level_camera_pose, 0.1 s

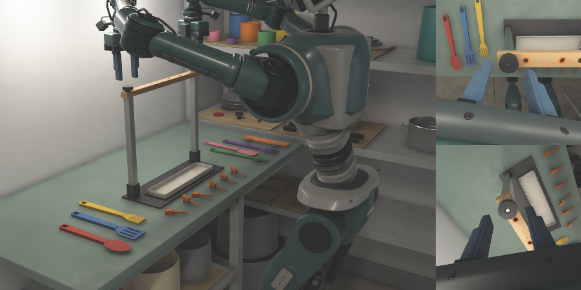R -80 301 1746, 2 100 1, 67 -1 -74, 44. L -258 301 1450, -1 100 1, 70 0 72, 44. Base. Camera 694, 0 33 94, 100 0 0
R480575686502600501567499426044 L435575613499600501570500572044 B500500500

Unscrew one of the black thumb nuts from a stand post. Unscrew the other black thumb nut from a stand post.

R480578686502600501568499426044 L435578613
